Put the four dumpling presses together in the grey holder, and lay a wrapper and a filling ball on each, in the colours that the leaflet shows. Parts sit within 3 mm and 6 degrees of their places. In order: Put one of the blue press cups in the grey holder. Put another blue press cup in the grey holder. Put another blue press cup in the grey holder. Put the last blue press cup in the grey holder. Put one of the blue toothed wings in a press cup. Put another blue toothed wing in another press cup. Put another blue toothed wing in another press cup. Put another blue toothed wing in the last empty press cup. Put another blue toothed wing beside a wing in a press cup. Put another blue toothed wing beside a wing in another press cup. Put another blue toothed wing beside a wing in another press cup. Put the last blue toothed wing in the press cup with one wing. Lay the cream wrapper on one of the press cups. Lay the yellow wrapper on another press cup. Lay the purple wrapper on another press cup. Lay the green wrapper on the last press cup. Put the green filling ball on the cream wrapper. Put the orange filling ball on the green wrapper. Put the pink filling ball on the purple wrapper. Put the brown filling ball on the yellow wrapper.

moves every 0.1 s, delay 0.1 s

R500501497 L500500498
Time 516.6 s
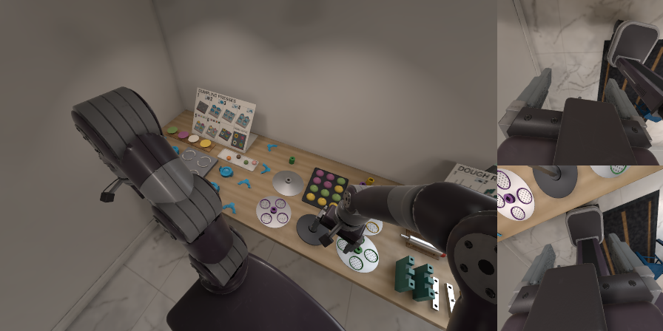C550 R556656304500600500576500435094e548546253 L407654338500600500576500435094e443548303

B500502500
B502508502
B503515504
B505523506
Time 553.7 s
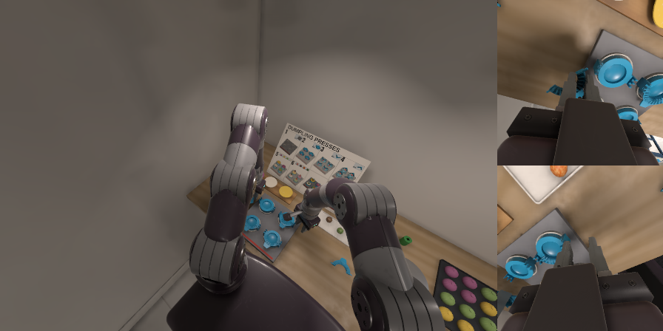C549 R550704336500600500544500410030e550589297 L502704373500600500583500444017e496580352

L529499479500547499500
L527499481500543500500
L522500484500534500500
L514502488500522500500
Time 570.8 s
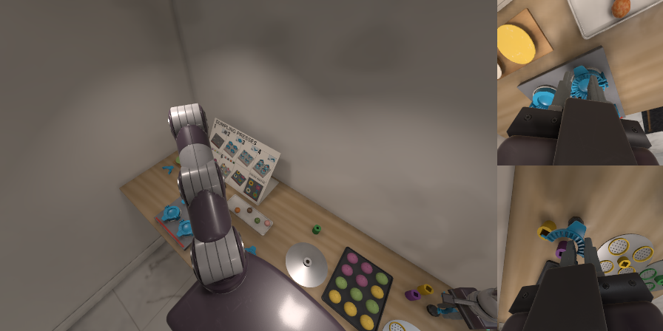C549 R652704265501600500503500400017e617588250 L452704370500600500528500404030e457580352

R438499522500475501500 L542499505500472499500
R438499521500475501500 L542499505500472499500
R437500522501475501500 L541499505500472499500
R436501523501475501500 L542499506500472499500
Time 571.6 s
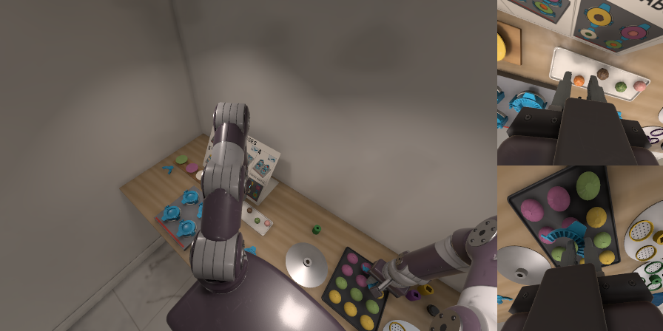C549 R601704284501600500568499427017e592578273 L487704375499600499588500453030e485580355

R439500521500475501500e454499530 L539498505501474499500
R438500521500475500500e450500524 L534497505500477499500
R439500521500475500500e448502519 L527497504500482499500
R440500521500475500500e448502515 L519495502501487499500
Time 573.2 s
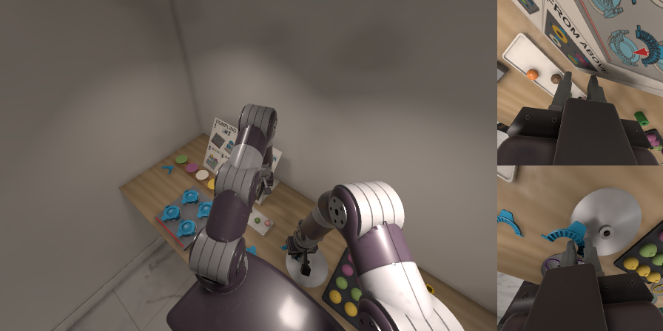C549 R539701307500600500600500507017e541577289 L509701378500600500600500501030e500580351

B496514500
B493522501
B490529502
B487536502
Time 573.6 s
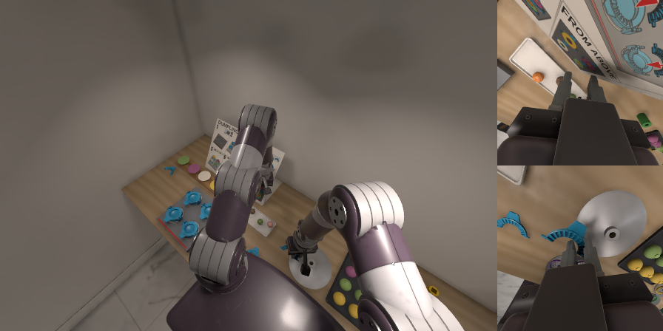C549 R538701308499600500600501507017e540577289 L508701378500600500600500501030e499580352

B485543501
B483549502
B482554502
B480559502
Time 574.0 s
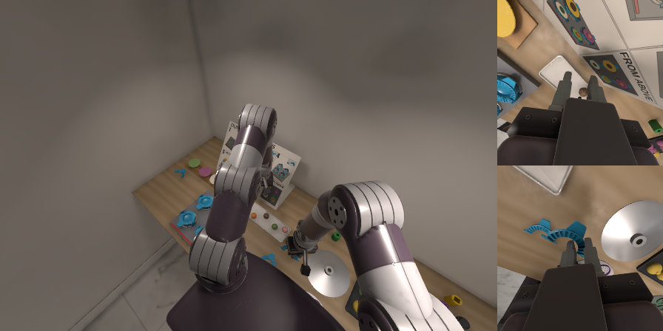C549 R539701308500600500600500507017e541577289 L508701378500600500600500501030e499580352

B479563502
B477566503
B477568503
B476569503
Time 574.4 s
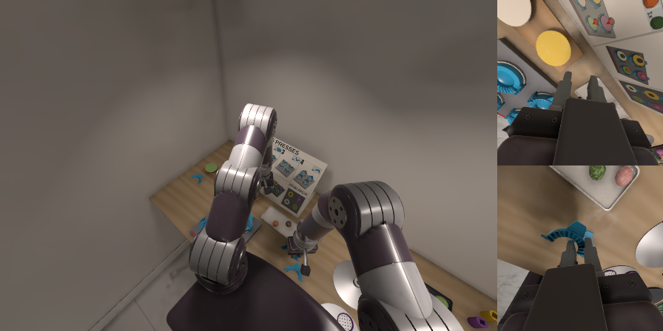C549 R539701307500600500600500507017e541577289 L509701378500600500600500501030e500580351

B476570503
B476570503
B477568503
B478566503
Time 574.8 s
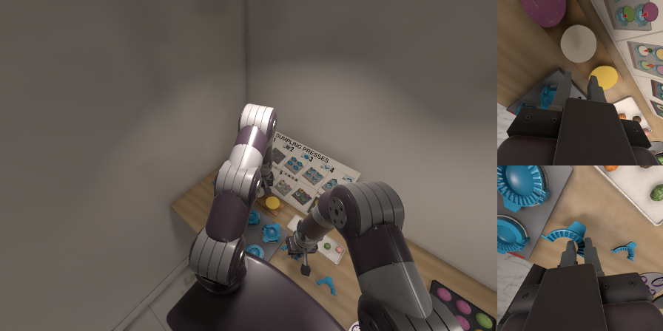C549 R539701307500600500600500507017e541577289 L509701378500600500600500501030e500580351

B479564503
B480560502
B481555502
B483550502
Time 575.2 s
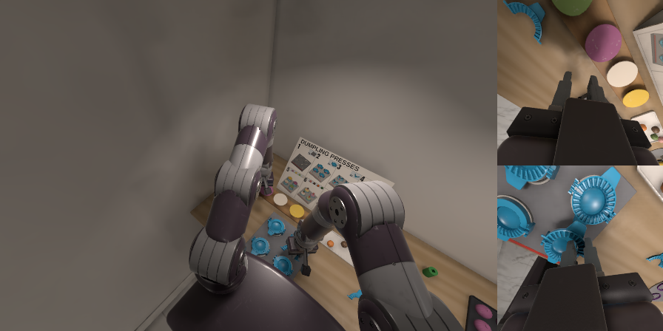C549 R540701307500600500600500507017e542577288 L509701378500600500600500501030e501580351

B485544502
B487538501
B489531501
B492523501
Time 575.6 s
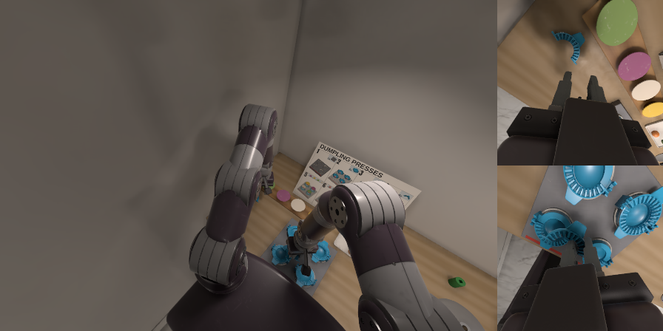C549 R540701307500600500600500507017e543577288 L510701378500600500600500501030e501580351

B495516501
B497508500
hold
hold
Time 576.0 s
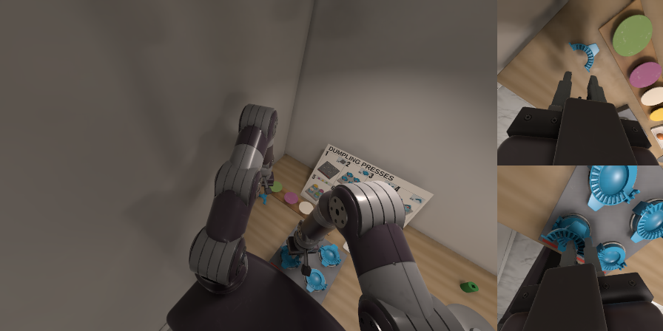C549 R540701307500600500600500507017e543577288 L510701378500600500600500501030e501580351

hold
hold
L500500500
R501501499500501500500 L505501501500501500500
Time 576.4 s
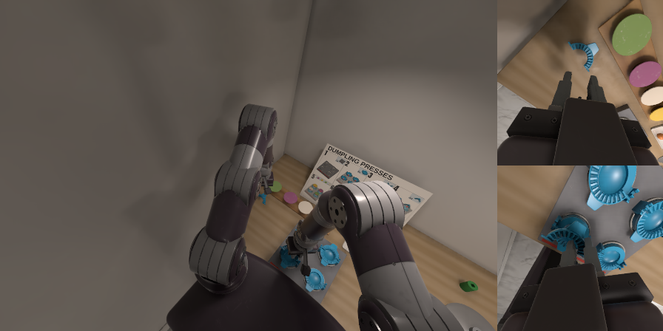C549 R539701307500600500600500507017e541577289 L509701378500600500600500501030e500580351

R504503499 L511504501500502500500
R507504500500502500500 L511509501
R507505501501502500500 L509515501500501500500
R504512502502502501500 L506521501
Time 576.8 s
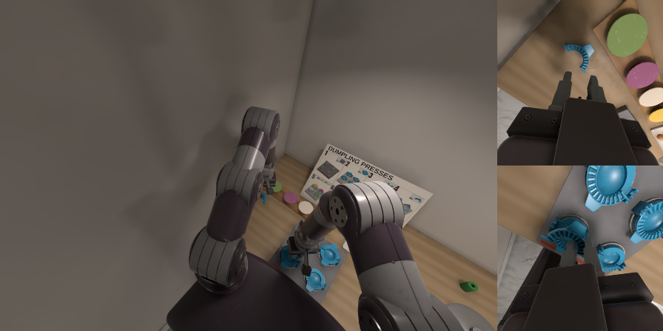C549 R541703308500600500600500505017e543578289 L512704379500600500600500499030e502583352

R501519501502501502500 L503525500501501500500
R500516499502500503500 L501526499
R501509499503500503500 L501525499
R500505499503500503500 L501519499
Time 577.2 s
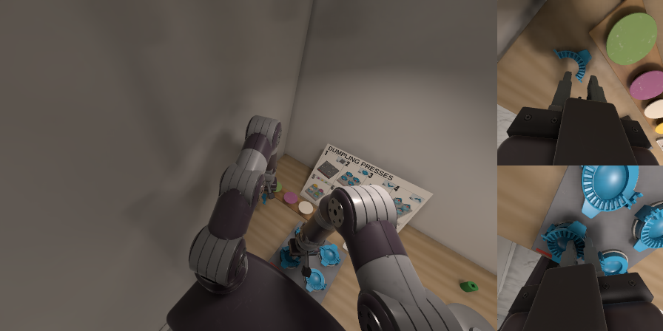C549 R542709308497600502600503503017e544584291 L514714379499600500600501498030e505592354

R500506498503500502500 L500513499
R501503498 L499508499
R502500497500500500500 L500505500
R502499497498500498500 L500502500
